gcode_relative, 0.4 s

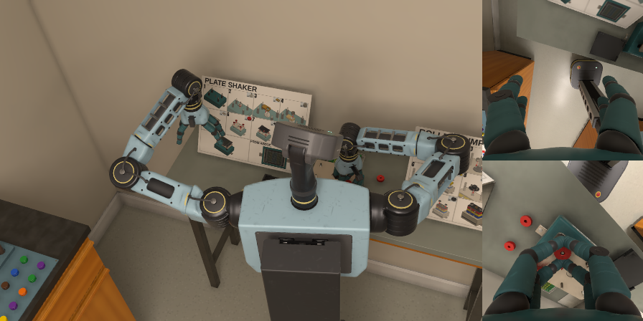R 401 -108 103, 0 0 -100, -44 90 0, 0, tips 19 -2 129, 19 5 130, -19 3 129, -19 -4 129. L 380 347 344, 0 0 -100, 0 -100 0, 112, tips 19 66 131, 19 -66 131, -19 -66 131, -19 66 131. Base. Camera -830 -96 1638, 64 17 -75, 12 -98 -12

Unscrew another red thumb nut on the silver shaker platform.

T1 G91 G1 X0.3 Y-0.1 Z-0.5 A-0.1 B0.2 C49.0 S0.0
T1 M100 (thumb) -0.4 8.0 -11.0
T1 M100 (index) 0.0 -7.6 -18.7
T1 M100 (middle) 0.0 -7.2 -18.4
T1 M100 (ring) 0.0 7.9 -17.7
